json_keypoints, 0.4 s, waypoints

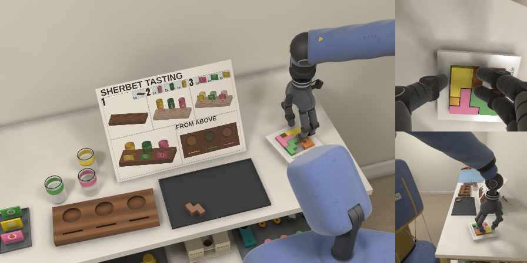R 752 -22 48, -2 0 -100, -87 -49 1, 39, tips 0 -30 177, 15 32 177, -15 31 178. Base. Camera -583 230 1389, 70 4 -71, 0 -100 -5
{"arm": {"points": [753.9, -22.4, 167.5, 777.7, -7.7, 47.2, 726.5, -36.6, 47.9], "thumb": [0.0, -29.9, 176.8], "index": [15.2, 31.7, 177.4], "middle": [-15.2, 31.1, 177.9]}, "base": [0.0, 0.0, 0.000]}

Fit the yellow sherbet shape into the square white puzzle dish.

{"arm": {"points": [725.3, -4.9, 190.1, 755.2, 15.0, 71.6, 704.6, -19.3, 68.9], "thumb": [0.0, -33.4, 176.8], "index": [15.2, 31.5, 177.8], "middle": [-15.2, 31.8, 178.5]}, "base": [-0.1, 0.0, 0.000]}
